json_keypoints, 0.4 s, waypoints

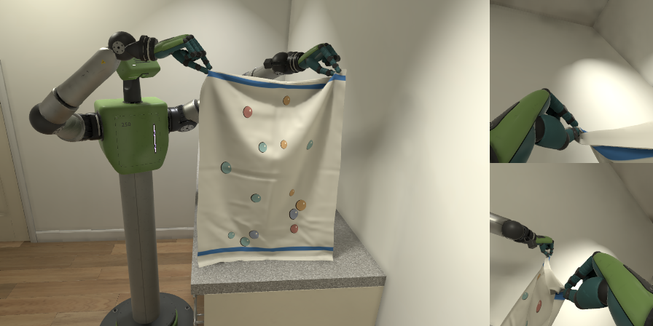R 625 67 615, 40 65 -65, 32 56 76, 0, tips 15 41 125, 17 53 126, 7 45 63, -10 43 56, -22 42 51. L 780 405 618, 86 17 -47, -46 -10 -88, 0, tips 13 -38 124, 17 -52 126, 6 -45 63, -10 -43 56, -22 -42 51. Camera 1493 -336 701, -79 50 -36, 52 86 4
{"right": {"points": [576.6, -10.7, 692.1, 621.4, 61.8, 607.0, 627.9, 72.9, 622.3], "thumb": [14.5, 40.5, 124.9], "index": [17.1, 53.2, 126.1], "middle": [6.7, 44.7, 62.7], "ring": [-10.0, 43.2, 55.6], "little": [-21.8, 41.7, 50.7]}, "left": {"points": [675.9, 384.9, 674.8, 774.9, 404.4, 609.1, 784.2, 406.3, 626.7], "thumb": [13.5, -37.9, 124.3], "index": [16.6, -51.5, 125.6], "middle": [6.2, -45.3, 62.5], "ring": [-10.0, -42.8, 55.8], "little": [-21.9, -41.9, 50.9]}}

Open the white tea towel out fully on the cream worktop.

{"right": {"points": [546.6, 9.3, 643.4, 583.4, 79.0, 552.4, 589.4, 91.6, 566.7], "thumb": [16.1, 55.0, 119.7], "index": [18.7, 37.7, 119.9], "ring": [-10.1, 43.5, 55.5], "little": [-21.5, 41.7, 50.6]}, "left": {"points": [643.2, 403.5, 627.8, 735.6, 422.8, 553.0, 746.4, 425.5, 569.7], "thumb": [15.7, -49.7, 120.8], "index": [18.7, -38.9, 120.7], "middle": [6.2, -45.2, 62.8], "ring": [-10.1, -42.9, 55.4], "little": [-21.3, -41.3, 50.6]}}
